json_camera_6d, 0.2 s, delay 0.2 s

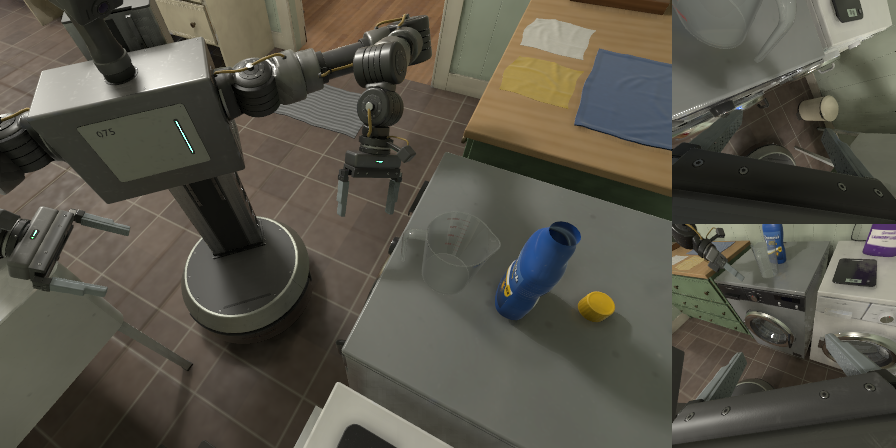R -384 59 620, 86 28 42, 3 80 -60, 110. L 66 -32 780, -11 94 32, -89 5 -45, 110. Camera 721, -7 -56 -82
{"right": {"position": [-0.384, 0.059, 0.620], "rotation": [0.506, -0.532, -0.679, 0.032, 0.798, -0.602], "gripper": 0.110}, "left": {"position": [0.066, -0.032, 0.780], "rotation": [0.440, 0.329, -0.836, -0.892, 0.051, -0.449], "gripper": 0.110}}

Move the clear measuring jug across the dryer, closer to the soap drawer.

{"right": {"position": [-0.384, 0.059, 0.620], "rotation": [0.505, -0.532, -0.680, 0.032, 0.798, -0.601], "gripper": 0.110}, "left": {"position": [0.015, 0.031, 0.781], "rotation": [0.514, 0.432, -0.741, -0.847, 0.118, -0.518], "gripper": 0.110}}
